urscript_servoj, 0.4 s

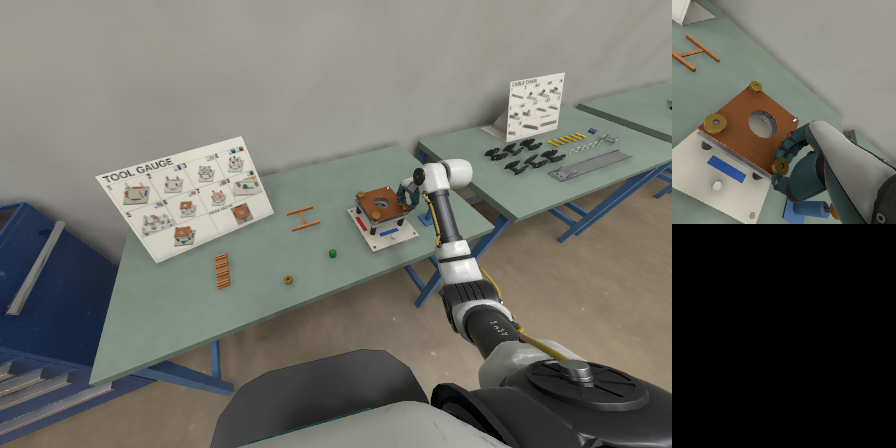R joints 30 25 88 31 -82 -10, 570 -373 963, 0 0 -100, 98 18 0, 20, tips 14 28 124, 24 63 125, 6 63 125, -10 41 61, -21 39 55. Torso joints 402. Base. Head -12 48. Camera 74 -22 1502, 65 -14 -75, -21 -98 0
servoj([0.5303, 0.4423, 1.5328, 0.5491, -1.4244, -0.1825])
rq_move(203)
set_thumb([0.014, 0.028, 0.124])
set_index([0.024, 0.063, 0.125])
set_middle([0.006, 0.063, 0.125])
set_ring([-0.010, 0.041, 0.061])
set_little([-0.021, 0.039, 0.055])
set_torso([0.402])
set_base([0.000, 0.000, 0.0000])
set_head([-0.2098, 0.8382])

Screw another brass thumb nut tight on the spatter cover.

servoj([0.5643, 0.1837, 1.4616, -0.2426, -1.5111, 0.6387])
rq_move(242)
set_thumb([0.017, 0.045, 0.119])
set_index([0.023, 0.054, 0.123])
set_middle([0.006, 0.054, 0.122])
set_ring([-0.010, 0.042, 0.057])
set_little([-0.021, 0.040, 0.053])
